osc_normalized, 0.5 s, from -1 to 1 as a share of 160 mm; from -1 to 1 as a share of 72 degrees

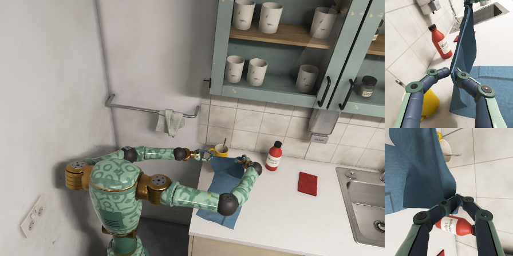R 379 -504 230, 82 27 -51, 55 -7 84, 0, tips 0 7 93, 0 8 98. L 407 -352 197, 30 -94 -15, -87 -20 -46, 0, tips 0 6 97, 0 -4 95. Camera -732 -383 1307, 77 9 -64, 16 -99 5

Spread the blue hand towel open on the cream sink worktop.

[-0.369, -0.106, -0.268, -0.068, -0.024, -0.029, 0.99, 0.000, 0.000, 0.000, 0.000, 0.000, 0.000, -0.332, -0.102, -0.248, 0.052, -0.142, -0.084, 0.99, 0.000, 0.000, 0.000, 0.000, 0.000, 0.000]
